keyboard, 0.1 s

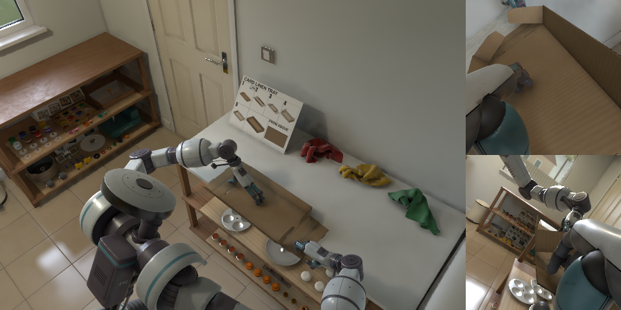R 213 1498 860, -36 86 37, -61 -51 61, 26, tips 24 26 133, 25 91 135, 8 54 93. L -30 1496 1220, 2 100 0, -70 2 71, 119, tips 21 45 130, 30 -159 130, 6 -161 131. Base. Camera 2293, -4 71 71, 100 6 0

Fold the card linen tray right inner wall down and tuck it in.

R> a4 w4
